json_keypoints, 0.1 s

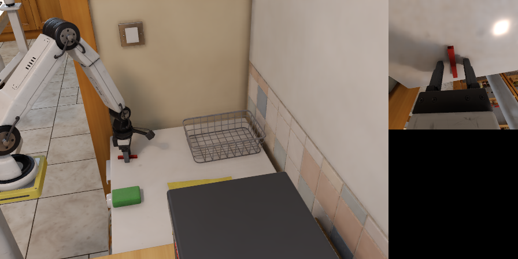R 423 217 13, 0 0 -100, -16 -99 0, 38. Camera 484 -893 864, 14 81 -57, 98 -19 -3
{"arm": {"points": [423.4, 217.3, 132.8, 427.9, 245.8, 12.8, 418.9, 188.5, 12.9]}}

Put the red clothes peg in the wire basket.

{"arm": {"points": [423.4, 217.2, 133.0, 425.0, 226.9, 13.0, 421.8, 207.2, 13.0]}}
